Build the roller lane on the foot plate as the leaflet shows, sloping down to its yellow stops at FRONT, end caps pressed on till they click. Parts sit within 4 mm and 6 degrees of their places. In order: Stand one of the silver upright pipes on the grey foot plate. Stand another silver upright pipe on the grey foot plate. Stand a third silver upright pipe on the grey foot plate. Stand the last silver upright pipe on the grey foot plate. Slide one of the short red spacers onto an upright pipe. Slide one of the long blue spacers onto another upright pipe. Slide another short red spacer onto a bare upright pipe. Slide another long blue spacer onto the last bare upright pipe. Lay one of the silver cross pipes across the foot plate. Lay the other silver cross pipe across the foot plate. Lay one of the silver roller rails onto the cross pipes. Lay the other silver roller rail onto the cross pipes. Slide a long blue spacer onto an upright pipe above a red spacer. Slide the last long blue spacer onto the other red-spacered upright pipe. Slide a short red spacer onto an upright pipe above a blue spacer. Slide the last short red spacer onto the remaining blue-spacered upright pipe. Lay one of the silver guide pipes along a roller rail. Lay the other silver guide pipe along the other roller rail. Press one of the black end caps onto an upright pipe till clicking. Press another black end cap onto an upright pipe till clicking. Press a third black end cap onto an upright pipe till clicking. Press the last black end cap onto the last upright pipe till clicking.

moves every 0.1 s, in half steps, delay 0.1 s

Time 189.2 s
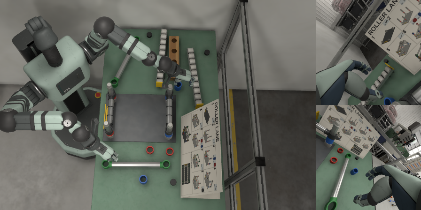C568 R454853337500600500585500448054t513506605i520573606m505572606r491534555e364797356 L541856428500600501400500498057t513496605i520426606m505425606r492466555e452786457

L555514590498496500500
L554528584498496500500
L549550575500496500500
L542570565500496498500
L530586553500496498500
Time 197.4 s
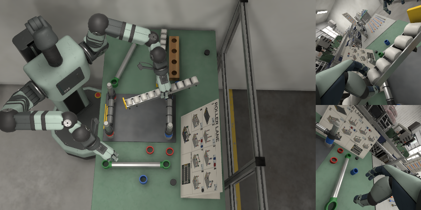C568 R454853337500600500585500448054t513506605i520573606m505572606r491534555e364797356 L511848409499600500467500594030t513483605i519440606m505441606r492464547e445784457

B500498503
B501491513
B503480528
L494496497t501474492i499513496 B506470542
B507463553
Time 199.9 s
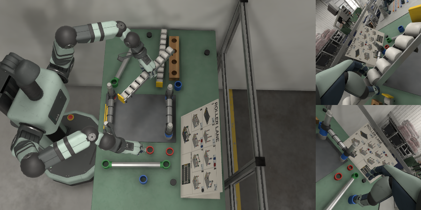C568 R481853342500600500600500498054t513506605i520573606m505572606r491534555e393797313 L494848433500600500424500565030t512483604i520441605m505441606r492464547e412784441

L496460500500510500500
L496446500502514498500
L498434496502518498500
L497430490500522498500
L491448479500522498500
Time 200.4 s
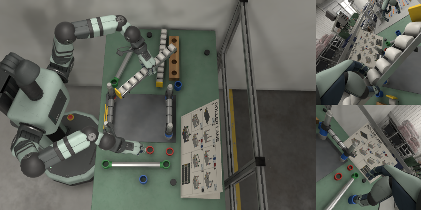C568 R481853342500600500600500498054t513506605i520573606m505572606r491534555e393797313 L494835432501600500432500574030t512483604i520441605m505441606r492464547e412784449

L486474467502520500500
L484504454502520500500t503474493
L483530444502522498500
L478550434500528498500
L476562430500532498500
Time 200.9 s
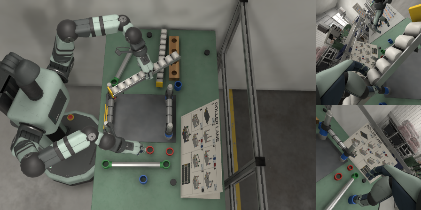C568 R481853342500600500600500498054t513506605i520573606m505572606r491534555e393797313 L491835421502600501449500586030t512484605i520441605m505441606r492464547e414784445

L476570430502534496500
L475572428502534496500
L475568428500534496500
L476566432500534498500
L478566436500534498500
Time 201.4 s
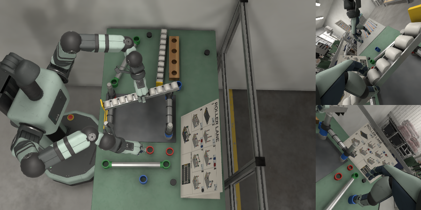C568 R481853341500600500600500498054t513506605i520573606m505572606r491534555e393797313 L486855401505600501479500598030t512484605i520441605m505441606r492464547e420788433

L481566440500532496500
L484558454500524496500
L488548469500516498500
L494534483500510500500
L495520493
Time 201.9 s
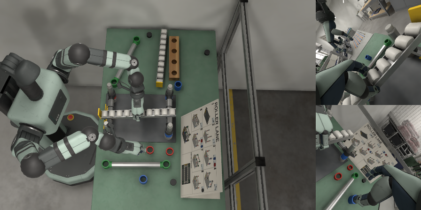C568 R481853341500600500600500498054t513506605i520573606m505572606r491534555e393797313 L482871388507600500502500600030t512484605i520441605m505441606r492464547e426794425

L498508498
hold
hold
hold
hold
